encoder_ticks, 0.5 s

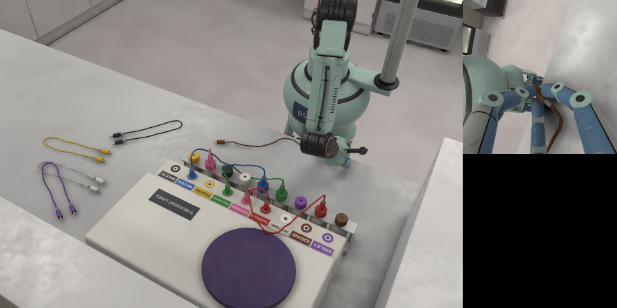R joints -17 41 103 22 72 18, 292 199 18, -70 19 -69, 67 -18 -72, 11, tips 0 -15 146, 12 3 147, -13 4 147. Torso joints 298. Base. Camera 1360 392 1027, -62 -35 -70, -50 86 1
1851,2517,3215,2302,2870,2251,11,0,-15,146,12,3,147,-13,4,147,298,0,0,2048

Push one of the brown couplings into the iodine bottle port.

1841,2448,3246,2292,2862,2257,0,0,-15,147,1,2,143,-1,2,142,298,0,0,2048
